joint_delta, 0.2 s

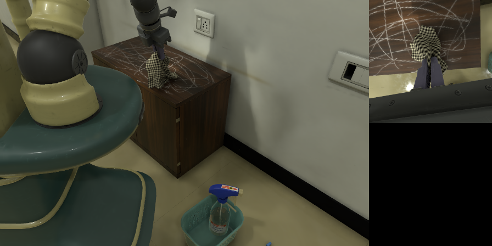R joints -79 39 -5 120 -13 2 39, 203 469 529, 15 29 -95, 77 -64 -8, 5. Torso joints 330. Camera 312 -465 973, -2 78 -63, 100 2 0

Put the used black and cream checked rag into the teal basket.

R489474452571528481525502
